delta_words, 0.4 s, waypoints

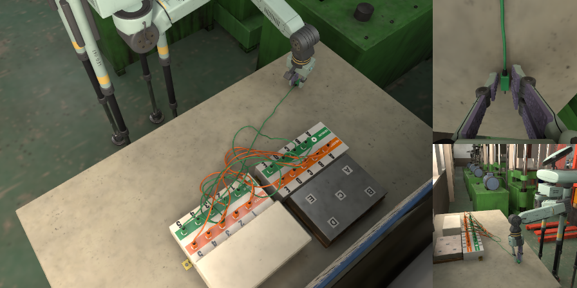R 318 987 874, 14 98 15, -75 0 67, 21. Base. Camera 1009, 1 86 52, 100 -1 0

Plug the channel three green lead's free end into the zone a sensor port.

R right 0 close 21
